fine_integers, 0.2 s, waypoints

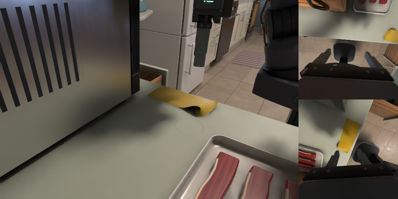R 483 -310 991, 0 0 -100, -92 -40 0, 58. L 444 -45 1054, 0 0 -100, 0 -100 0, 110. Camera 902 -153 1130, -72 -48 -49, -57 82 2
48315,-31044,99136,26290,-17163,-19,5794,44364,-4496,105402,-31404,-12,24,11000

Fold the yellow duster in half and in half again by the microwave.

48353,-31038,99127,29574,-10546,-31,5794,44355,-4506,105412,-31408,-13,9,11000
